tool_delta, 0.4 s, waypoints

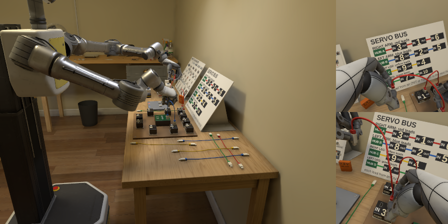R 10 446 1332, -4 92 39, 100 2 7, 0, tips 18 40 122, 19 63 123, 7 49 68, -11 47 60. L 45 332 1465, 5 91 -40, -98 -2 -17, 0, tips 18 -39 122, 19 -63 123, 7 -48 68, -11 -47 60. Base. Camera 1285, 0 35 94, 100 -1 0

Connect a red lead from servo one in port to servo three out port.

R496500509500501500500t503525487i505476485m500499501r500500500 L500500500500500500500t503474486i505523486m500500500r500500500 B500500500
